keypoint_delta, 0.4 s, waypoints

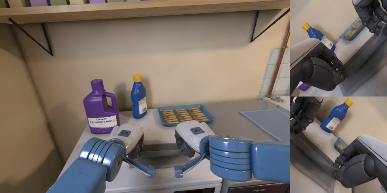R 132 431 446, 2 91 41, -20 -40 90, 0, tips 22 59 175, 30 80 179, 6 77 177, -18 72 173, -39 76 155. L -62 433 446, 0 92 39, -25 38 -89, 0, tips 23 -60 175, 31 -81 179, 5 -76 177, -17 -73 173, -39 -75 155. Camera 471, -2 39 92, 100 6 0

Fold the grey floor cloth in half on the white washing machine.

R500504495502504494498496510t499490503i500502499m500506500r500511500l500510500 L500504495498503495502497509t498510502i498499499m501494501r499490500l500489500
